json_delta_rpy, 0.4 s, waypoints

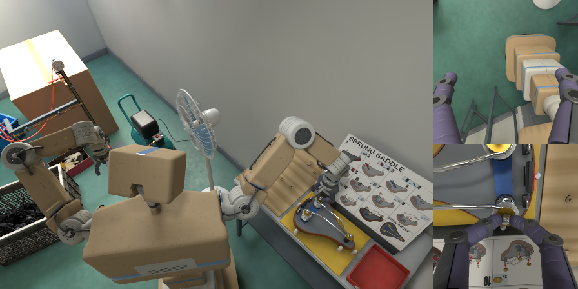R 116 -653 139, 0 1 -100, 89 45 0, 9, tips 0 -13 146, 0 12 146. L 331 238 264, 0 0 -100, 0 -100 0, 126, tips 0 75 146, 0 -74 147. Base. Camera -374 -193 1203, 63 -3 -77, -13 -99 -7

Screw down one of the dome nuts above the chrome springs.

{"right": {"position": {"x": 0.1, "y": 0.4, "z": -0.6}, "rotation": {"roll": -0.4, "pitch": 0.2, "yaw": -46.8}, "grip": 0.00, "thumb": {"thumb_x": 0.0, "thumb_y": 6.2, "thumb_z": -2.0}, "index": {"index_x": 0.0, "index_y": -7.1, "index_z": -2.9}}, "left": {"position": {"x": 0.2, "y": 0.6, "z": -0.2}, "rotation": {"roll": -0.1, "pitch": 0.0, "yaw": 0.0}}, "base": {"forward": -0.3, "left": 0.1, "turn_left": 0.0}}
